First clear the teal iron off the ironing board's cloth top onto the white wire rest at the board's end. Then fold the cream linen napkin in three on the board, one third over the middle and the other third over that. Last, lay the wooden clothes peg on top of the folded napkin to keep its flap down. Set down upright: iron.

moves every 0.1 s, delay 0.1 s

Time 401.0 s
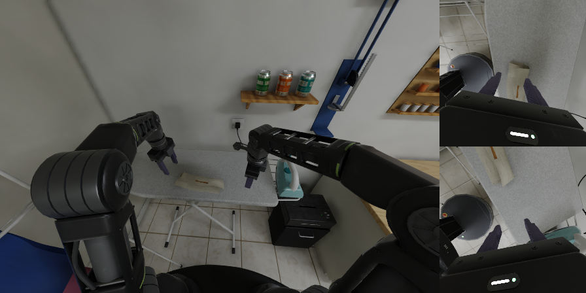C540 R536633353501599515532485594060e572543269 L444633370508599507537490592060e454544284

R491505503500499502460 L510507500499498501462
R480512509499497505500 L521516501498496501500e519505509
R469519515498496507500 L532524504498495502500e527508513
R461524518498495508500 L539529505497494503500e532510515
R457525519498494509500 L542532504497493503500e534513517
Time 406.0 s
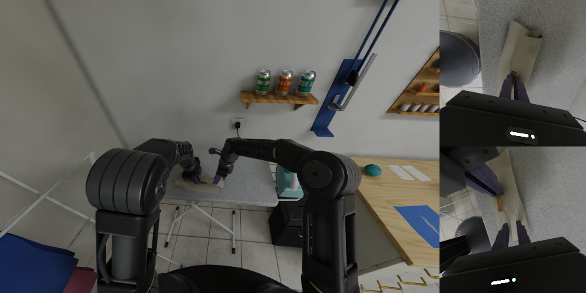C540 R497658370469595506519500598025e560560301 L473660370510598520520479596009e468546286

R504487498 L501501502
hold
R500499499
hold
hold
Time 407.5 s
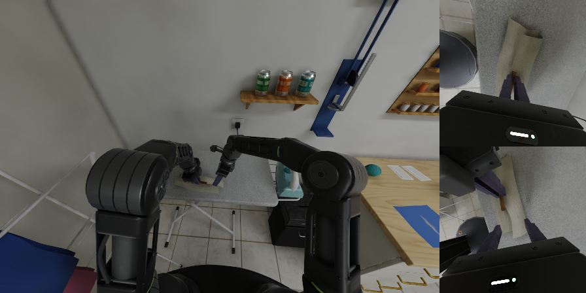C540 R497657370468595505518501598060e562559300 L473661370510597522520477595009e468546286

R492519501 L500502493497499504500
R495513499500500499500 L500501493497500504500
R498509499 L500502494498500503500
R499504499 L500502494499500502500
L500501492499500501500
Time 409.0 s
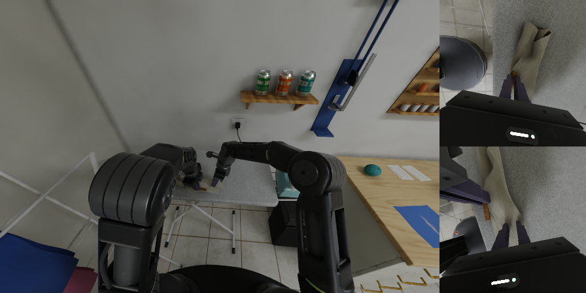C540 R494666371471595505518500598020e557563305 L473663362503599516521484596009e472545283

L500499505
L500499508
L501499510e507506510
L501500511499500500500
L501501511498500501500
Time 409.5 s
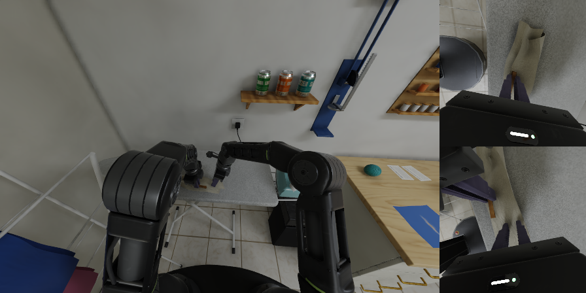C540 R494666371471596505518500598020e557563305 L473663366503599515521484597009e474547285

L501502509497500501500
L501502507
hold
hold
L501499499500500500500
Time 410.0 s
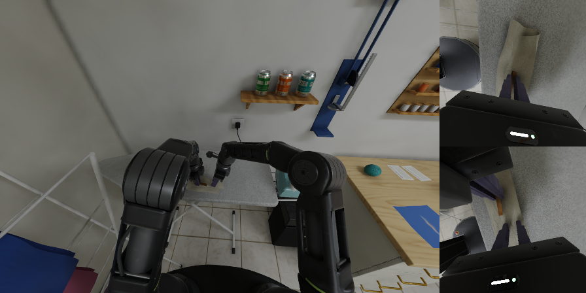C540 R494666371471596505518500598020e557563305 L473664370502599512521488597009e476550291

hold
hold
hold
L502499499499500498500
L504499498499500495500
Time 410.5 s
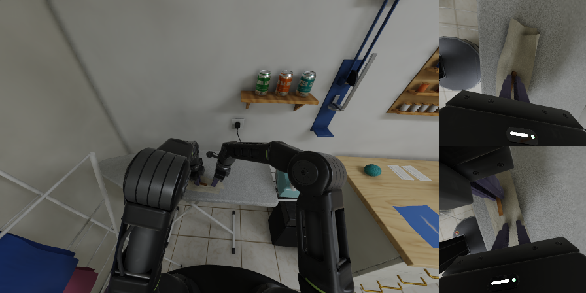C540 R494666371471596505518500598020e557563305 L473664370502599512521488597009e477551291

L506499498499501494500
L506498498499501494500
L506496498499500495500
L504495498499500496500
L503493498
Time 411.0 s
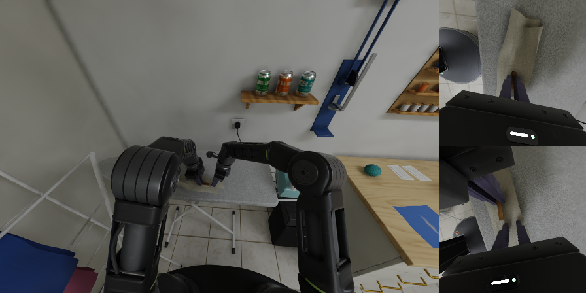C540 R494666371471596505518500598020e557563305 L476663370512599509521488597009e472550292

L502492498
hold
hold
L500499499
L500499499
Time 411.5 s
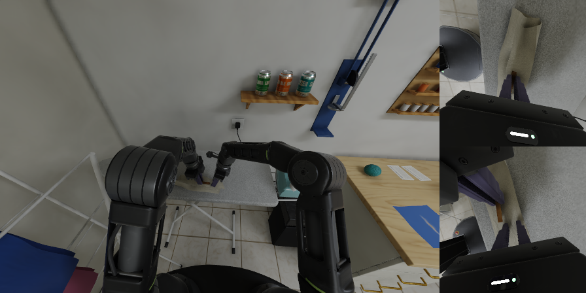C540 R494666371471596505518500598020e557563305 L477661369513599509521488597009e470549291

L499499499
L496499498
L492499498
L487499498500500499500
L484500497
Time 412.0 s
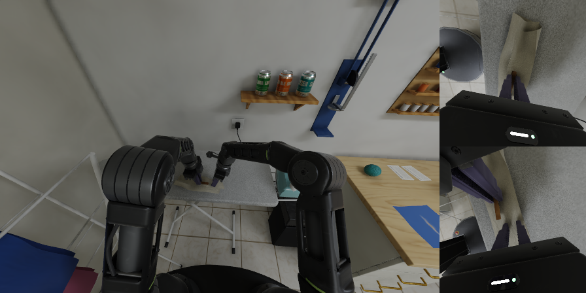C540 R494666371471595505518500598020e557563305 L474661369514599509521488597009e469549291

L481500496
L480499497e495500500
L483498497
L488499497
L492499498500500501500
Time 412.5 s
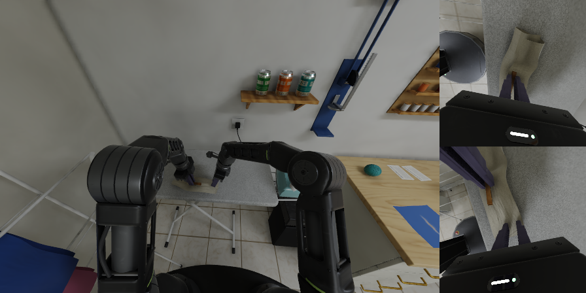C540 R494666371471596505518500598020e557563305 L465660368514599509521488597009e465548291

hold
hold
hold
R501495499 L502500500501499501500
R502490499500500500512 L504501501501497502500
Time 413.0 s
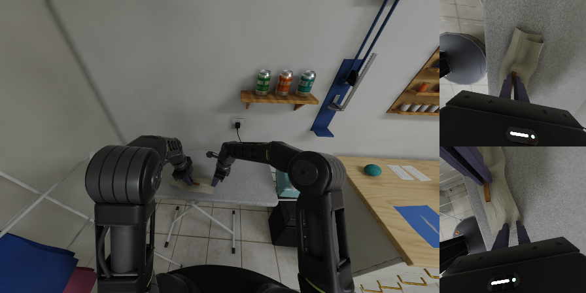C540 R494666371471596505518500598020e557563305 L464661368514599509520488597009e464548291

R502484498501500501500 L507502503502495504500
R502480498501500502530 L509503505502494505500
R502479498500500502500 L508503504502493505500
R502481498500500502540 L507503504502494504500
R501486498 L504503503502496504500
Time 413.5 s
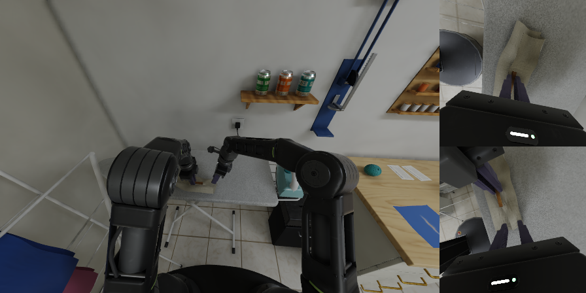C540 R495657371468595506518500598031e560560302 L467662370505599513511487598009e471549290

R500491499500500501500 L502501502502497503500
R499495499 L501500500
hold
hold
hold
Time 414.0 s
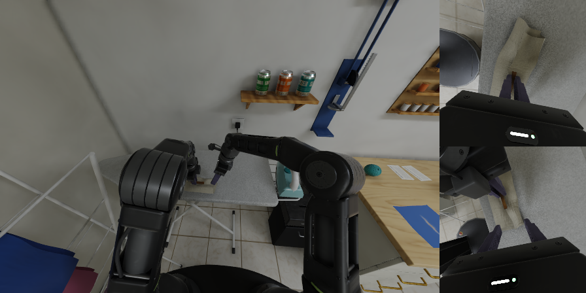C540 R495653370467594506518500598060e561559300 L468663371501599515508485599009e476550290

R501503497499499494497
R501507495499498489495
R501508494499497487500
R502508493498497487500
R501510494498498490487
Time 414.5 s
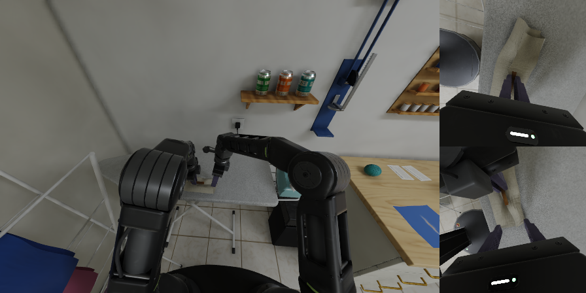C540 R496657369482598503514500599055e555560301 L468663371501599515508485599009e476550290

R500513495499499494482
R500514495500500497500
R500513495500500499496
R500510496
R500509497
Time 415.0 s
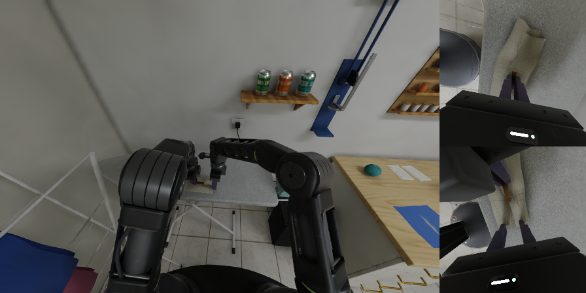C540 R496664366490600501513500599034e549562303 L468663371501599515508485599009e476550290

R500507498500500499497
R500504499
R500502499
R501499499
R501493499
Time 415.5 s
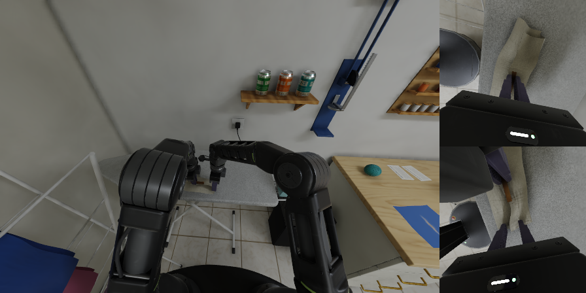C540 R495667366491600501513500599031e548563304 L468663371501599515508485599009e476550290

R501485499501500502500
R502473499501500506503
R504466498501500510500
R503476498501500507500
R501492499
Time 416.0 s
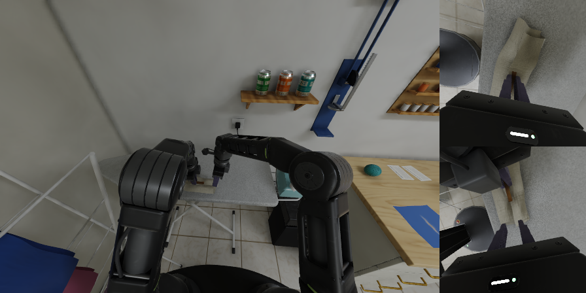C540 R497655366481598503513500599033e555558300 L468663371501599515508485599009e476550290

hold
hold
hold
R500499499
hold
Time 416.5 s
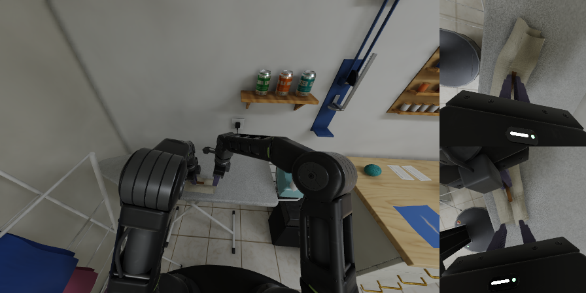C540 R497654366481598503513500599034e556558299 L468663371501599515508485599009e476550290

hold
L500501500502497499500
L500502500504496498510
L500501500503497498509
hold
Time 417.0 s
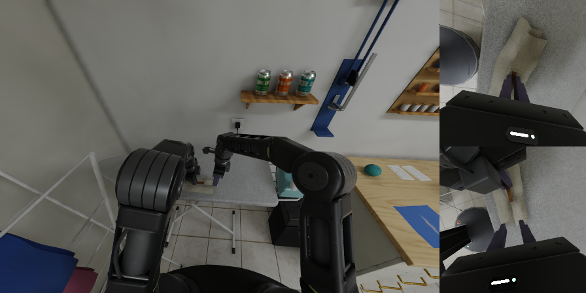C540 R497654366481598503513500599034e556558299 L468664371502598518504482598009e475549289

L500499499
L500498499
L500493498
L500488497
L497482497499503498500
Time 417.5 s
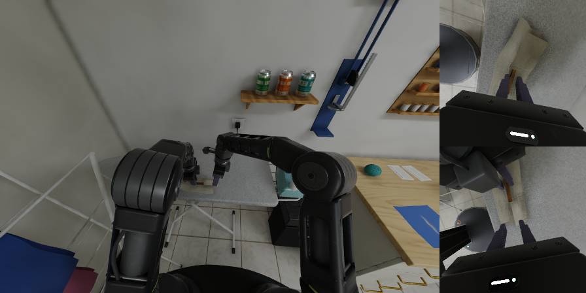C540 R497654366481598503513500599034e556558299 L468662371503598518503482598018e474549288

L491478499497506496517e484495499
L477480506495509496500e480501511
L467485511493511496532e477508523
L463491513492511497500e480513530
L465495513493511498530e485516530
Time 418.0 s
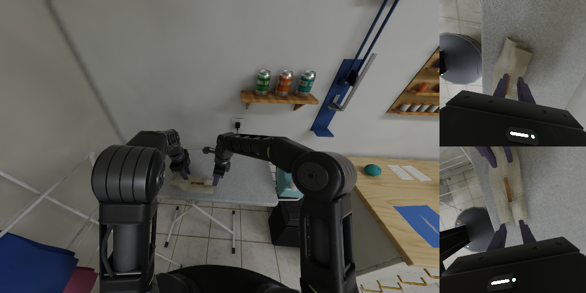C540 R497654366481598503513500599034e556558299 L457653374511599509517490598029e465548291

L473499510495508499500
L482501506497505500500
L492501502
R501499499500500501500
hold
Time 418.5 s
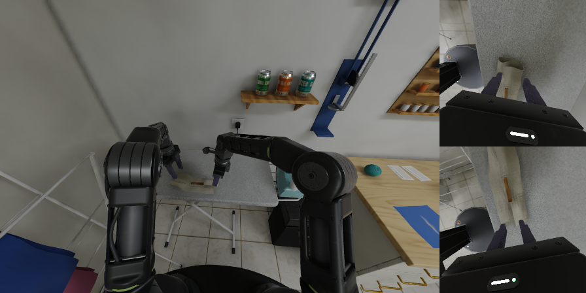C540 R497654366481598503513500599034e556558299 L446653378513599500528496596055e460554302

hold
R491505504499501492517 L495507497500503506500
R483510507498502485507 L490516495500505510504
R486514504498501486500 L493519500500504509500
R495516499499500490500 L499517505500501506505
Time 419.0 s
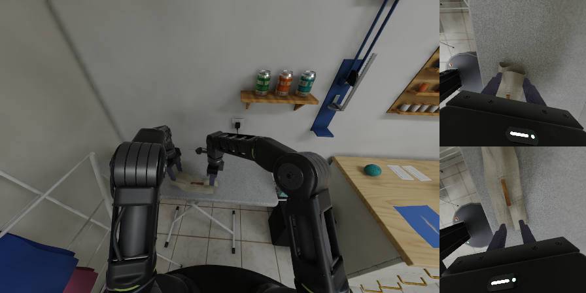C540 R492657368494600501515500599034e548562303 L444658377504600500532499595055e462555302

R500515497500500495494 L503514507
R501513496500501499490e493503501 L503513506
R500511497 L502510504
R500509498 L501509502
R501507498 L500506501
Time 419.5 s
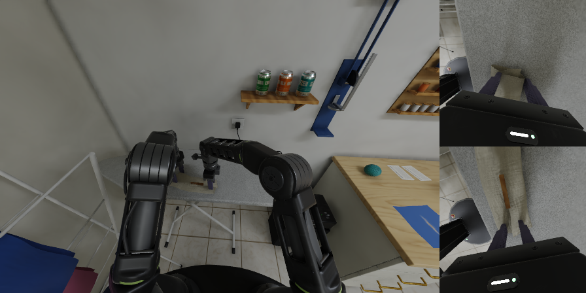C540 R491665367500600500515500599031e540565305 L445665381500600499532501595060e465560307

R501505498 L501504500
L501502499
R501499499 L501499499
R500492499 L501492499
R501483499501500501500 L501483499
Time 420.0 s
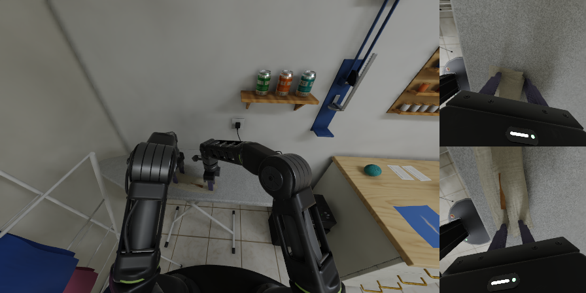C540 R492667366500600500515500599031e540566305 L445667381500600500532500595060e465561308

R504472499502500506500 L499472499499500495500e493496497
R507466498502500511500 L498465499497500491500
R506477499501500509500 L498476499497500493500
R503492499
hold
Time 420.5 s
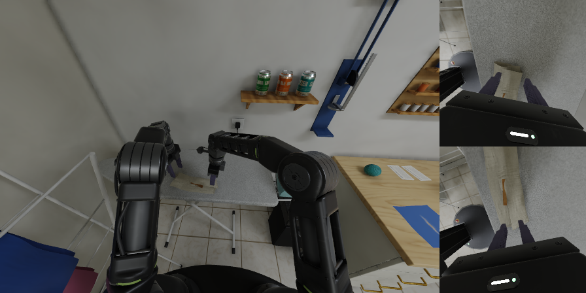C540 R493654367488599502515500599031e549559301 L444654381509600497532500595060e461558307

hold
R488502499500504501494 L505507496501499503491
R475505500500508501490 L509515494502498505500
R468507501500510499500 L509517495502498506500
R467508502500510498490 L507516497502499505500
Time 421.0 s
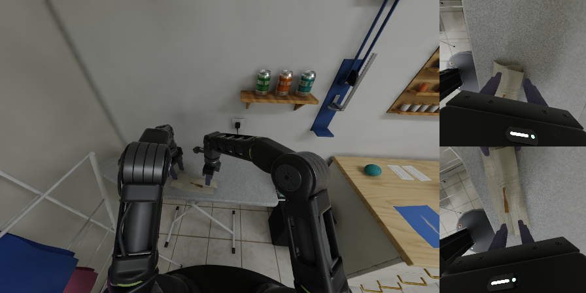C540 R486656367488599503523500597025e546561302 L446659380505600498531501595054e463558306

R474512501500507498500 L505514499502500504500
R485515500500505498500 L504512500
R493515500500503498500 L503509500
R498513499 L501507500
R500509499 L500504500
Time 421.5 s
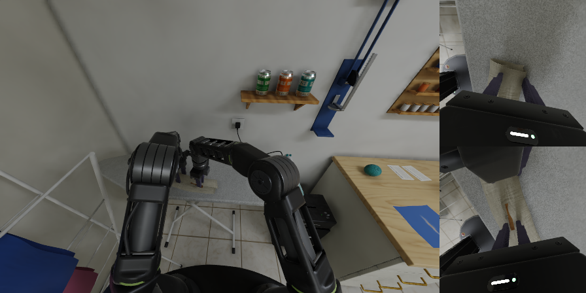C540 R476663368493600503533500594019e534567305 L448666380500600500530500595051e467559307

R501506499 L501501499
L501500499
hold
hold
hold
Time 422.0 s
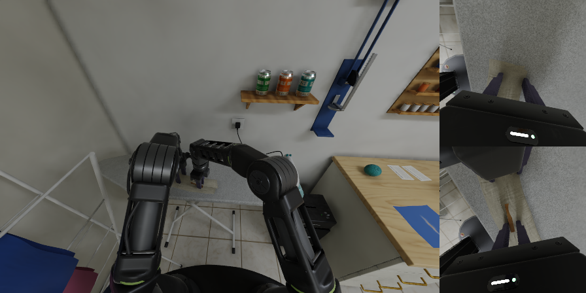C540 R476666368493600503533500594019e534568305 L448667380500600500530500595051e467560307

hold
R500500498500500500481
R500500497 L501500499
hold
hold
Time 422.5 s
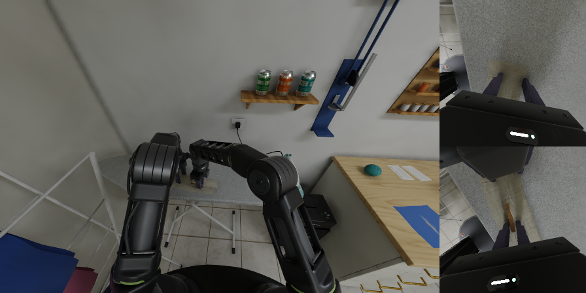C540 R476666367493600503533500594013e534568305 L448667380500600500530500595051e467560307

R502497499499500498500
R504496498498500496500
R507495497498500494500
R509495497498500493500
R506497498
